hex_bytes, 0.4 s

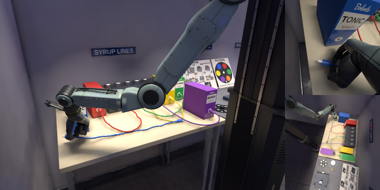R -338 486 738, -21 95 -23, 26 28 93, 0, tips 21 43 128, 26 65 130, 8 53 77, -14 51 68. Base. Camera 1364, 0 33 94, 100 1 0

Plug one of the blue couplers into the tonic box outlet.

7D880076C94A95AD45FFF800800800800800800800800800800800800800800800
